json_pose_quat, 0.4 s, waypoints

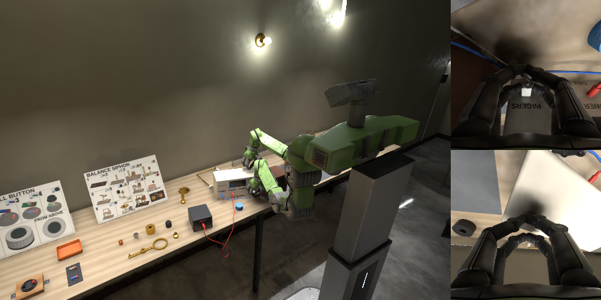R 703 18 169, 27 5 -96, -18 98 0, 0, tips 18 -5 145, 18 4 145, -18 5 146, -18 -5 146. L 571 52 41, 27 -6 -96, 29 96 2, 0, tips 18 4 145, 18 -6 146, -18 -12 145, -18 16 146. Base. Camera -576 934 1085, 77 -45 -45, -51 -86 -1
{"right": {"position": [0.703, 0.018, 0.169], "rotation": [0.137, -0.089, 0.987, 0.011], "gripper": 0.000, "thumb": [0.018, -0.005, 0.145], "index": [0.018, 0.004, 0.145], "middle": [-0.018, 0.005, 0.146], "ring": [-0.018, -0.005, 0.146]}, "left": {"position": [0.571, 0.052, 0.041], "rotation": [0.139, 0.145, 0.980, -0.008], "gripper": 0.000, "thumb": [0.018, 0.004, 0.145], "index": [0.018, -0.006, 0.146], "middle": [-0.018, -0.012, 0.145], "ring": [-0.018, 0.016, 0.146]}, "base": [0.000, 0.000, 0.000]}

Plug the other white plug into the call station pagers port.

{"right": {"position": [0.700, 0.017, 0.148], "rotation": [0.129, -0.089, 0.988, 0.011], "thumb": [0.019, 0.016, 0.133], "index": [0.018, -0.028, 0.124], "middle": [-0.018, -0.026, 0.125], "ring": [-0.018, 0.026, 0.125]}, "left": {"position": [0.571, 0.052, 0.039], "rotation": [0.138, 0.145, 0.980, -0.009], "thumb": [0.018, -0.016, 0.133], "index": [0.018, 0.024, 0.126], "middle": [-0.018, 0.019, 0.128], "ring": [-0.018, -0.016, 0.128]}}
